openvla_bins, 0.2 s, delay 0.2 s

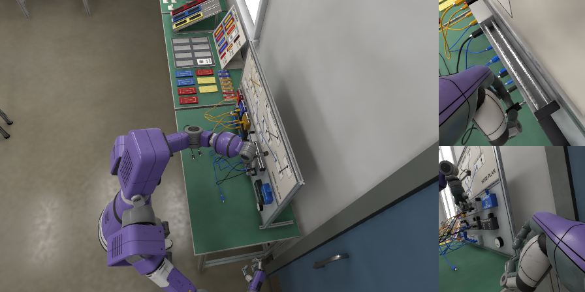R 145 562 1382, -30 -46 84, 76 -65 -8, 12, tips 18 28 106, 18 66 108, 6 43 74, -10 40 66. L 168 134 1492, 18 85 50, 11 49 -86, 0, tips 20 -35 106, 19 -56 108, 7 -45 62, -10 -43 55. Base. Camera 1576, 8 -52 -85

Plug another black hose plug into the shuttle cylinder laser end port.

128 128 128 128 128 128 32 128 128 128 128 128 128 128 128 128 128 128 128 128 128 128 128 128 128 0 127 126 128 129 130 127 128 128 128 128 128 128 128 128 128
